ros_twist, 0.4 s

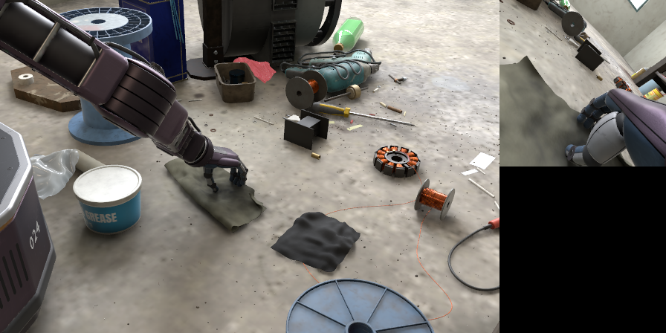R 311 -549 17, 7 -12 -99, 49 -86 14, 34, tips 13 17 104, 18 63 105, 3 63 105, -11 63 102, -23 65 92. Camera -585 -496 636, 84 -10 -54, -11 -99 2

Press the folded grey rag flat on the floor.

twist: {linear: {x: -0.005, y: 0.007, z: 0.002}, angular: {x: 0.00, y: 0.00, z: 0.00}}
gripper: {position: 0.034}
thumb: {thumb_x: 0.000, thumb_y: 0.000, thumb_z: 0.000}
index: {index_x: 0.000, index_y: 0.000, index_z: 0.000}
middle: {middle_x: 0.000, middle_y: 0.000, middle_z: 0.000}
ring: {ring_x: 0.000, ring_y: 0.000, ring_z: 0.000}
little: {little_x: 0.000, little_y: 0.000, little_z: 0.000}
